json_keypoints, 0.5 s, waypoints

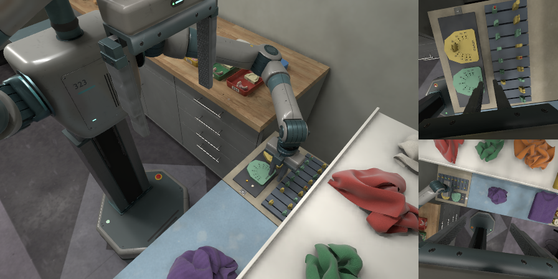R 521 -55 650, 0 0 -100, 0 -100 0, 128. L 611 312 69, -1 0 -100, 100 -8 -1, 28. Base. Camera 750 -243 914, -41 48 -77, 76 65 0
{"right": {"points": [521.0, -54.6, 770.0, 520.8, 19.1, 649.8, 520.7, -128.9, 650.2]}, "left": {"points": [611.7, 312.4, 188.9, 634.6, 310.3, 68.7, 586.7, 314.0, 69.1]}, "base": [0.0, 0.0, 0.000]}

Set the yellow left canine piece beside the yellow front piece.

{"right": {"points": [520.6, -55.3, 770.0, 520.5, 18.6, 649.9, 520.4, -129.4, 650.0]}, "left": {"points": [656.8, 232.8, 181.8, 680.3, 230.8, 61.7, 632.4, 234.5, 61.9]}, "base": [-0.2, -0.1, 0.000]}
